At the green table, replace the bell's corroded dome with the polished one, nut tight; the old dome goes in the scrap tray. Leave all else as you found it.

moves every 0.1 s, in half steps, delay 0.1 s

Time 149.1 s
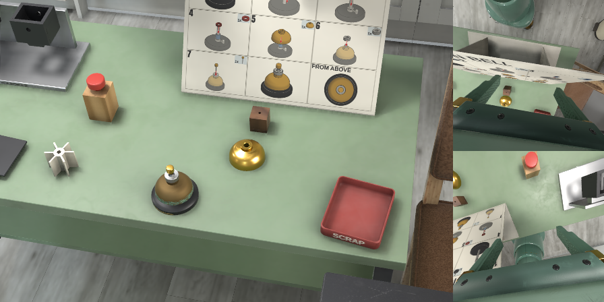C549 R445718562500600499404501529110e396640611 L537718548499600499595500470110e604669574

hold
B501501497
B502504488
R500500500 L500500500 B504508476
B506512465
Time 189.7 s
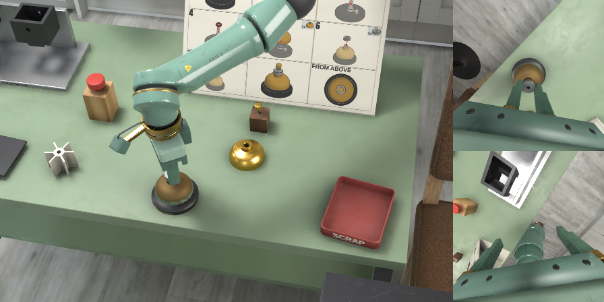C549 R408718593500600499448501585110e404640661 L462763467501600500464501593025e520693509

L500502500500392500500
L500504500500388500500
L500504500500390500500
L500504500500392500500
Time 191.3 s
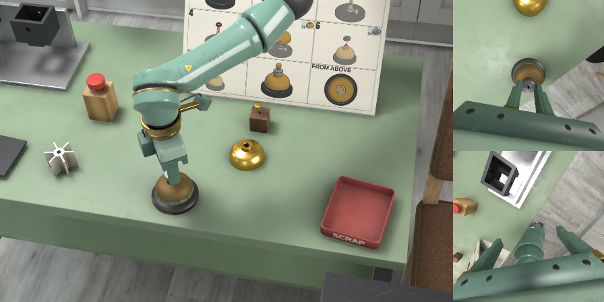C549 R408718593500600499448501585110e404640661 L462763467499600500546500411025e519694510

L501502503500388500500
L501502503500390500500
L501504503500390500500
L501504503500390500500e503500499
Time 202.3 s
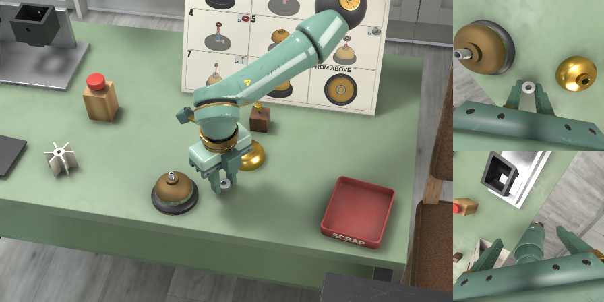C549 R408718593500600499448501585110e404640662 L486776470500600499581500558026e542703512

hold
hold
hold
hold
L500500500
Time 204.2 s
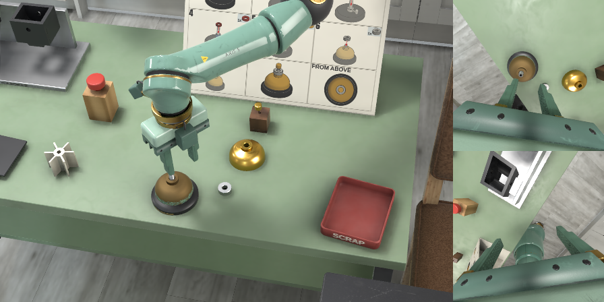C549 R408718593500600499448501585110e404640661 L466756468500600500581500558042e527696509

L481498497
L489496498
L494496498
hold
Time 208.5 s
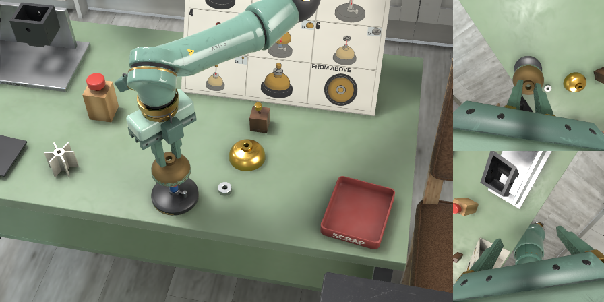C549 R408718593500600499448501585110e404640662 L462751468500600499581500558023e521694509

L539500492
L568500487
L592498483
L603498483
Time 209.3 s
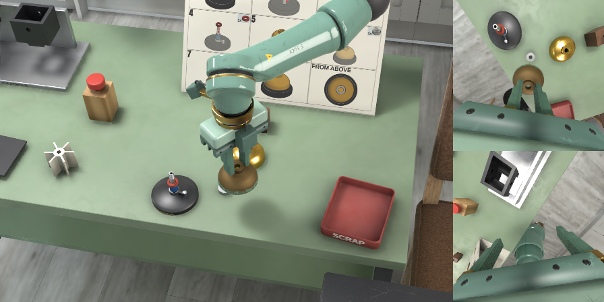C549 R408718593500600499448501585110e404640662 L496751461500600499581501558023e551693506

L603496483
L604496486
L607498488
L607498488
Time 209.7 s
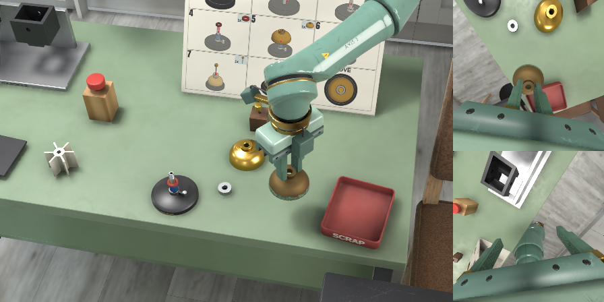C549 R408718593500600499448501585110e404640662 L519751457500600499581501558023e569685506

L606498487
L600506481e541472514
L587514480
L561528487
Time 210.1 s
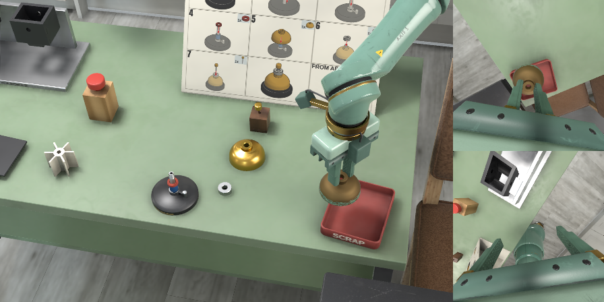C549 R408718593500600499448501585110e404640662 L541752453499600499581501558023e581675508

L533536493
L514528497
L504518500
L501510503
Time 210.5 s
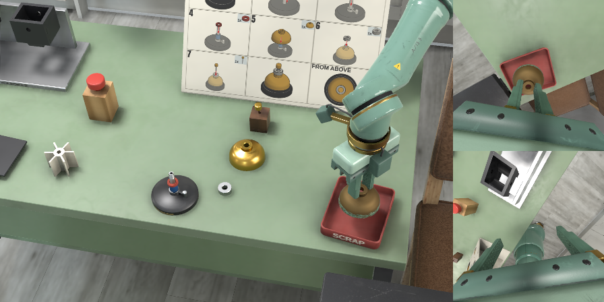C549 R408718593500600499448501585110e404640662 L548758451500600500581500558023e582679510

L501504503
L502500501
L502500501
hold
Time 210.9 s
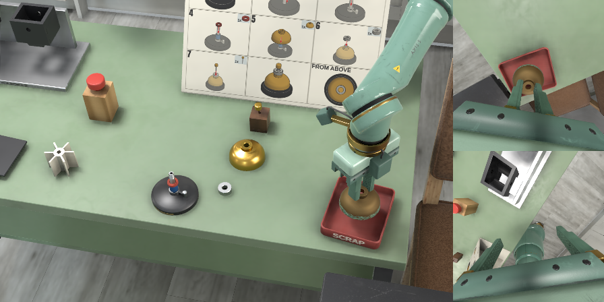C549 R408718593500600499448501585110e404640661 L548760451500600499581500558023e581680511

hold
hold
L499506502
L500514504
L500520504
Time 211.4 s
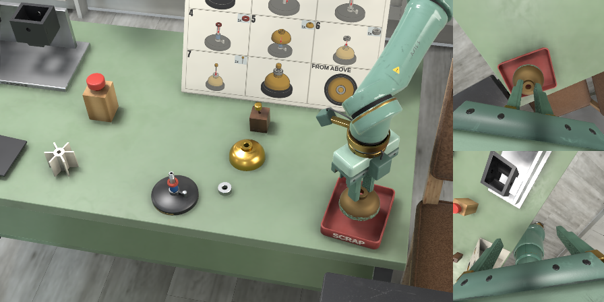C549 R408718593500600499448501585110e404640661 L548760452500600499581500558023e581680511

L502524501
L500526500
L499524502
L501518503
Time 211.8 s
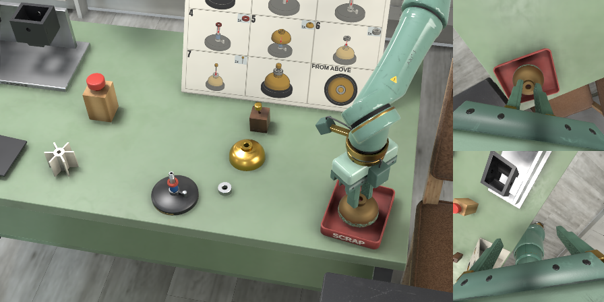C549 R408718593500600499448501585110e404640661 L548767452500600500581500558023e579684511

L502514501498500499519
L502506501
hold
hold
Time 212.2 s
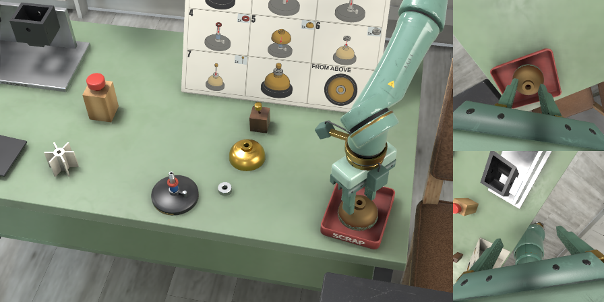C549 R408718593500600499448501585110e404640662 L548769452501600499581500558042e578687512

L500500500
hold
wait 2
L502482501
L499466502
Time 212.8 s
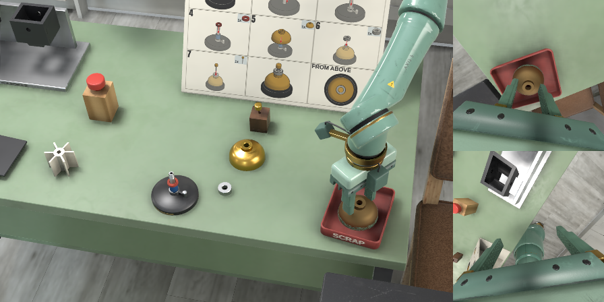C549 R408718593500600499448501585110e404640661 L548769452501600499581500558042e578687512

L487450509
L471444519
L450460537
L433484552502500501500
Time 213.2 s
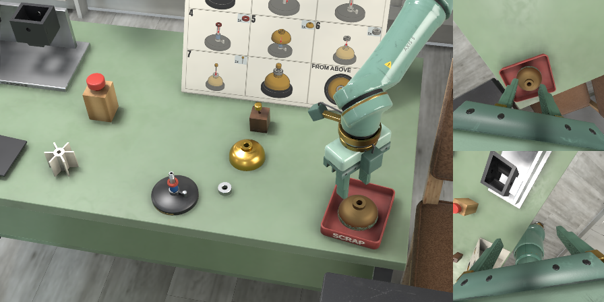C549 R408718593500600499448501585110e404640661 L544759455501600498581500558042e582679511

L425496561
L420498565e491506496
L418500564e482522498
L416500565e475534498
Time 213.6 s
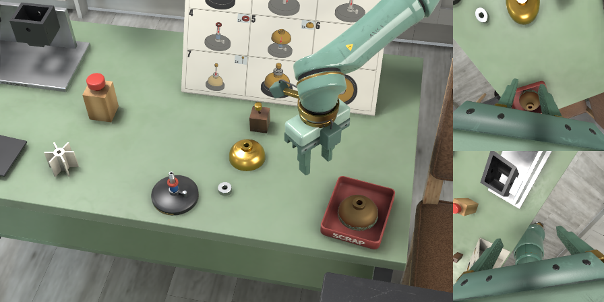C549 R408718593500600499448501585110e404640661 L527758469501600499581500558042e582677509

L414500566
L414500566
L419498562
L428498556
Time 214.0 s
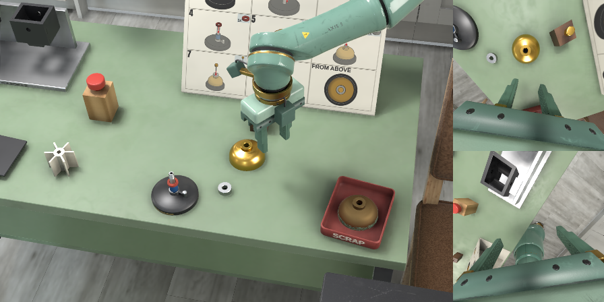C549 R408718593500600499448501585110e404640661 L508758483501600499581500558042e575685509

L447508542
L467518526
L484520514
L494516506
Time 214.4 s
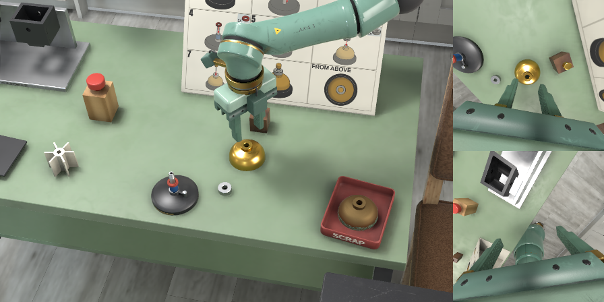C549 R408718593500600499448501585110e404640661 L498760491501600499581500558042e567693510

L497510501
L500506500
L500504500
L500502500
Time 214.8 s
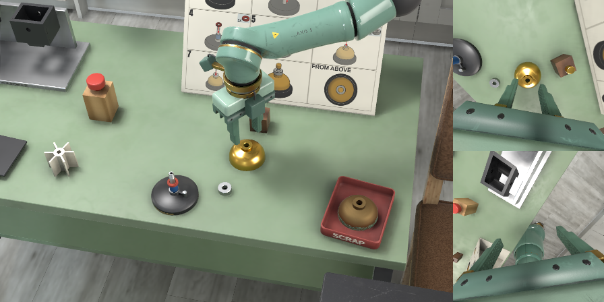C549 R408718593500600499448501585110e404640662 L498763491500600499581500558042e566695511

hold
hold
L501498498
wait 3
L499508502
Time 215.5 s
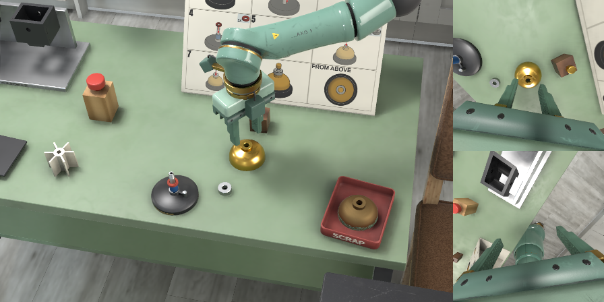C549 R408718593500600499448501585110e404640662 L497763491500600499581500558042e566695511

L497516501
L498524499
L498526499e493522515
L500522500e494518513
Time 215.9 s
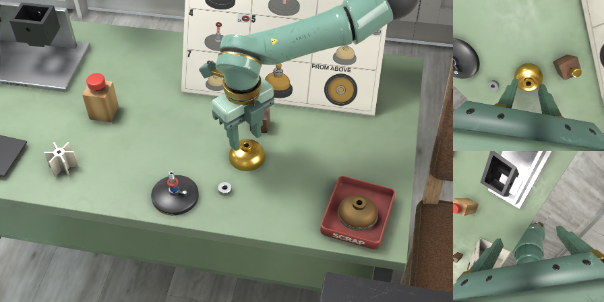C549 R408718593500600499448501585110e404640662 L497767491500600499581500558042e565697512

L502516501
hold
hold
hold
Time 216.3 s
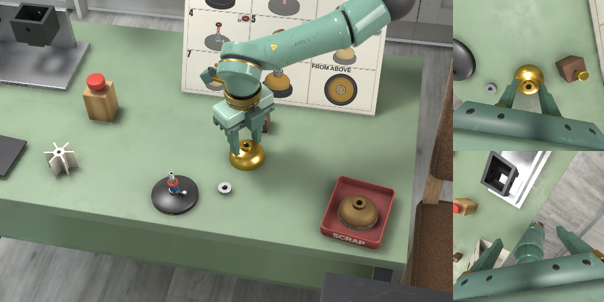C549 R408718593500600499448501585110e404640661 L497770491500600499581500558042e564700514

L500500500500500500477
hold
hold
hold
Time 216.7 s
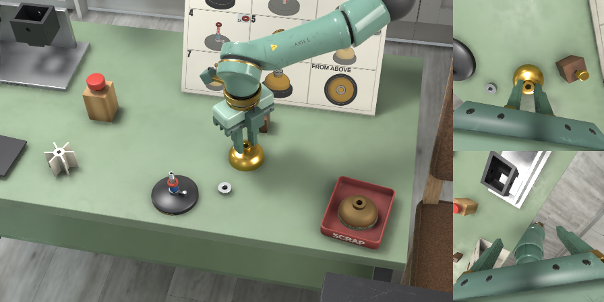C549 R408718593500600499448501585110e404640661 L497770490500600499581500558023e564700514

hold
L501498503500500500495
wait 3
L501488498
L501472498
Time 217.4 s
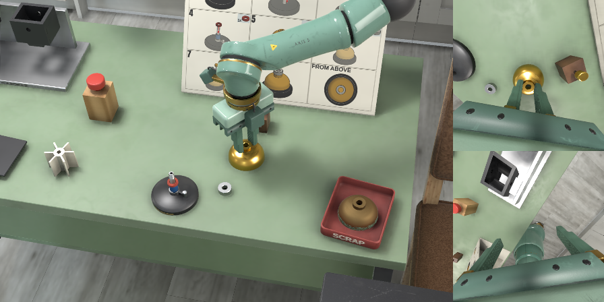C549 R408718593500600499448501585110e404640661 L497770491501600499581500558023e564700514

L501452498
L502436501
L501438503
L499446502
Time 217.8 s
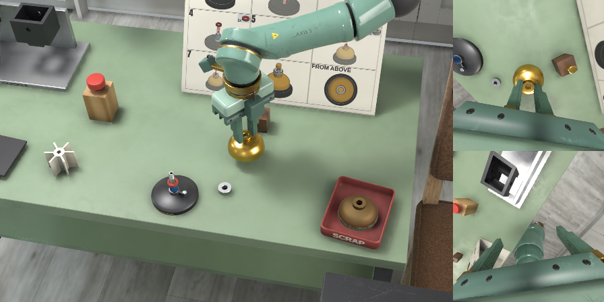C549 R408718593500600499448501585110e404640661 L497761491500600499581500558023e566694511

L500462500
L500476500
L501486498
L501492498
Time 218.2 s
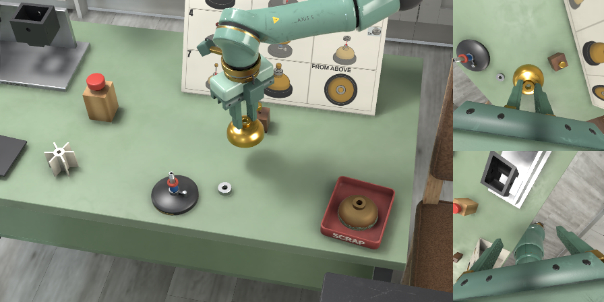C549 R408718593500600499448501585110e404640661 L497752491500600499581500558023e567689508

hold
hold
hold
L487498494
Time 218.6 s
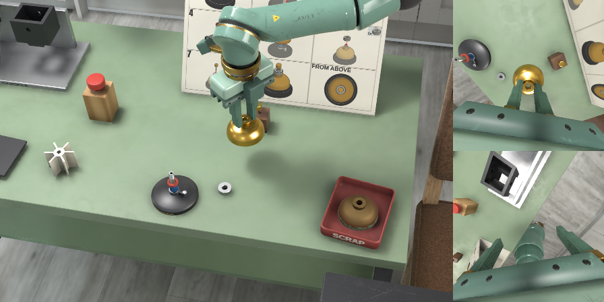C549 R408718593500600499448501585110e404640661 L497751490501600499581500558023e567689508

L470498483
L450498467
L430498453e419536500
L416500446e398534503
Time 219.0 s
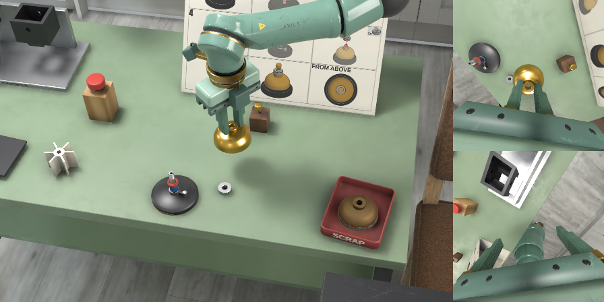C549 R408718593500600499448501585110e404640661 L489751485501600500581499558023e560692507

L408502443
L414498445
L424496451
L444494461496500502500
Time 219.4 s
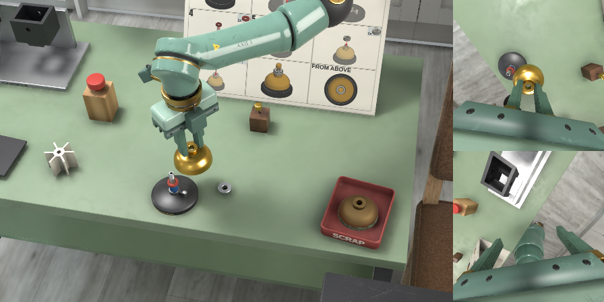C549 R408718593500600499448501585110e404640661 L472752474501600501581499558023e535697508

L462494473
L476496485
L487496491
L493496496
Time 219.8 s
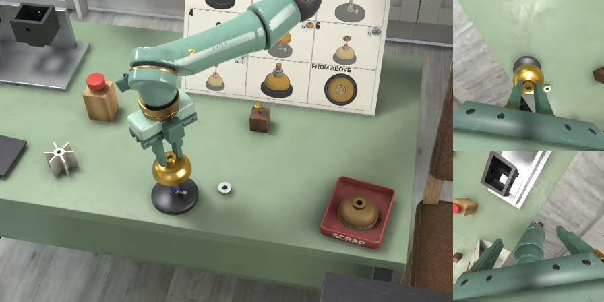C549 R408718593500600499448501585110e404640661 L462751468500600499581500558023e522694509

hold
hold
L500498500
hold
L499498502
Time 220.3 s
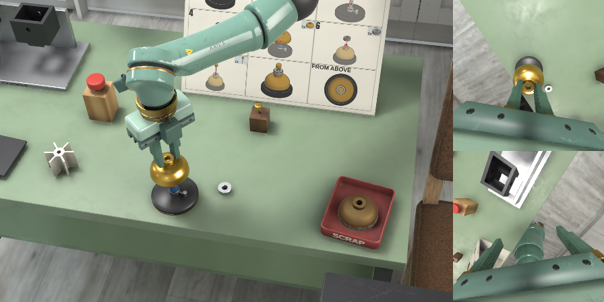C549 R408718593500600499448501585110e404640661 L461751467500600499581500558023e521693509

hold
hold
L502498501
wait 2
L503506502
L504516500
L504524500
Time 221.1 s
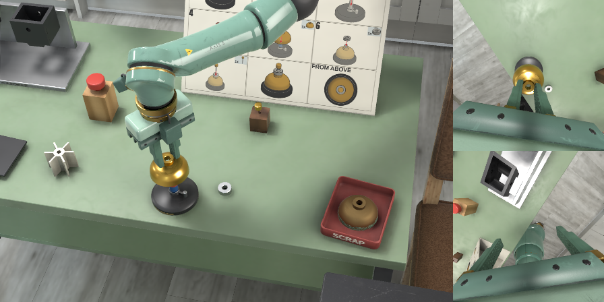C549 R408718593500600499448501585110e404640661 L462751468500600499581500558023e521694509

L504524500
L504520500
L504512500
L503506499
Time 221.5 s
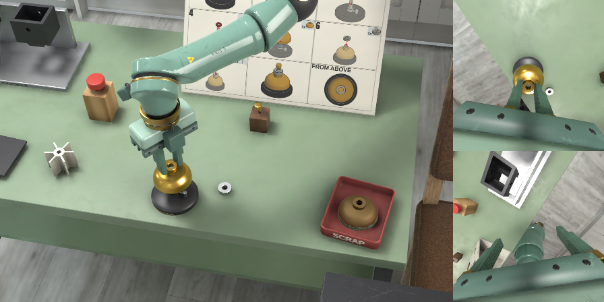C549 R408718593500600499448501585110e404640661 L462757468500600499581500558023e521695510

L500502500
hold
hold
hold
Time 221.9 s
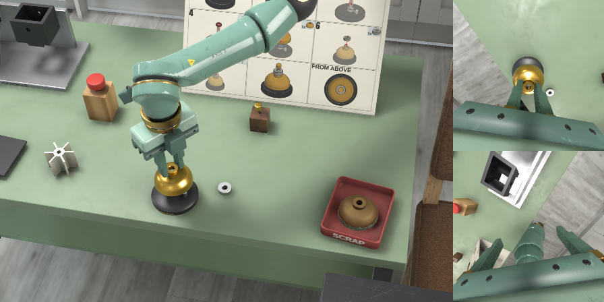C549 R408718593500600499448501585110e404640661 L463758467500600499581500558023e520695511

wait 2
L499502502
L497506501
L497506501
L499502502500502500500
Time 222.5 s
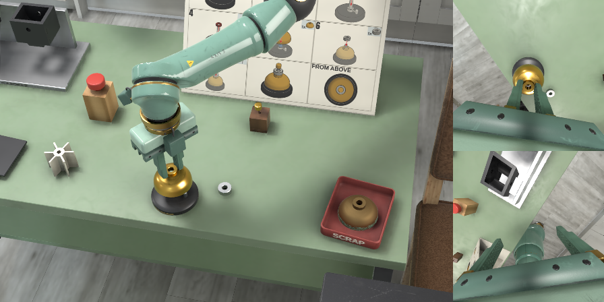C549 R408718593500600499448501585110e404640661 L462759467500600499581500558023e520695511

L502500501500516500500
L503500499500530500500
L503500499500536500500
L503498499500536500500
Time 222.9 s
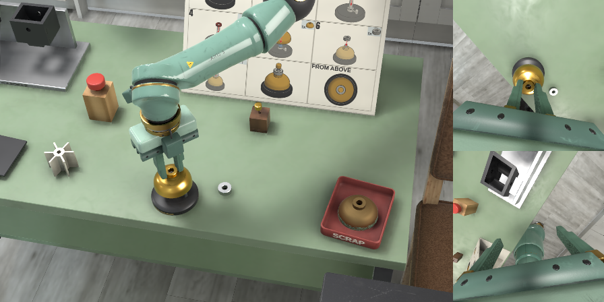C549 R408718593500600499448501585110e404640661 L462760467500600499589500545023e519695511

L504498500500536500500
L503498502500536500500
L502498504498536499500
L501498503498536499500
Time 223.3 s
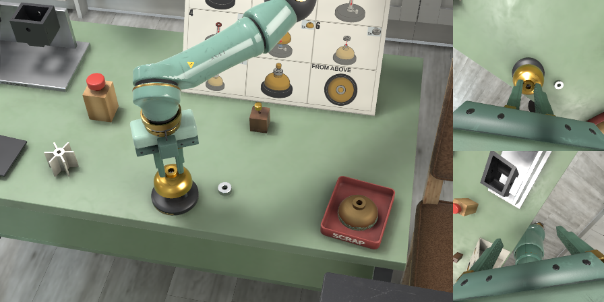C549 R408718593500600499448501585110e404640662 L462760468499600499598501519023e520695511

L499498502501536498500
L498498499503534499500
L498498499500520500500
hold
